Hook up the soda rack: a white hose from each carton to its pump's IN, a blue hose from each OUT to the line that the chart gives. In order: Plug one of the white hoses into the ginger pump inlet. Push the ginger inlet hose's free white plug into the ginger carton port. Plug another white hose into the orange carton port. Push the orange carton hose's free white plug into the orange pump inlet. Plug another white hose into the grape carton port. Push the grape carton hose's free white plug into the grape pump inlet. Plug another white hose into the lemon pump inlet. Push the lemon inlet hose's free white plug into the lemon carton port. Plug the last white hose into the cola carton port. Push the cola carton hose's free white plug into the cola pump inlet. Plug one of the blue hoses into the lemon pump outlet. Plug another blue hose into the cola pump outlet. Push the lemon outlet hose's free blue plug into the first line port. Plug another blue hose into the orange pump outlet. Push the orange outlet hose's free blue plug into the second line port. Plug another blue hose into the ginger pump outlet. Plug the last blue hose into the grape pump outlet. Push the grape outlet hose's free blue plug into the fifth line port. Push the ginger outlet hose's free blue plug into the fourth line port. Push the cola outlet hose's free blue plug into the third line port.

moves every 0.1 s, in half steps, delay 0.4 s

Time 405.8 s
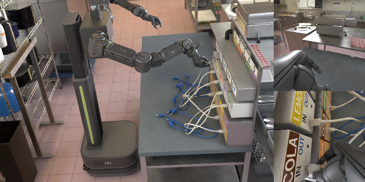C534 R587746684579540546498577436003t510529604i513552606m506538553r491536547l482535543e488715643 L519739819540576450422500437017t513481604i513440605m505463562r492466556l482467550e420682860

hold
R506496503
hold
hold
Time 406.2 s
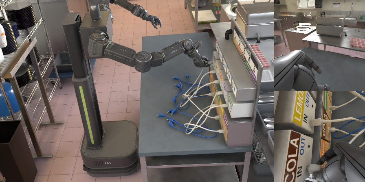C534 R588746684579540546498577436003t510529604i513552606m506538553r491536547l482535543e489715643 L519739819540576450422500437017t513481604i513440605m505463562r492466556l482467550e420682860

R508496503
R512494503
R515494504
R515494504
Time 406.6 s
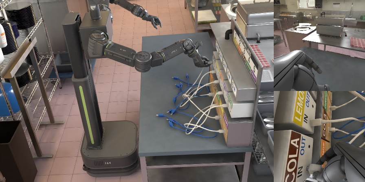C534 R588746683579540546498577436003t509530604i513552606m506538553r491536547l482535543e489715644 L519738819541576450422500437017t513481604i513440605m505463562r492466556l482467550e420682860

R513496505
hold
hold
hold
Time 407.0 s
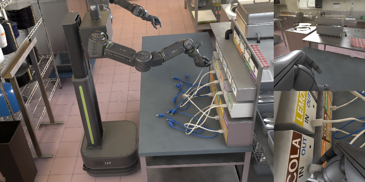C534 R589746683579540546498577436002t508530604i513553606m506538553r491536547l482535543e489714644 L519738819541576450422500437017t513481604i513440605m505463562r492466556l482467550e420682860

R513494505
R517492504
hold
hold
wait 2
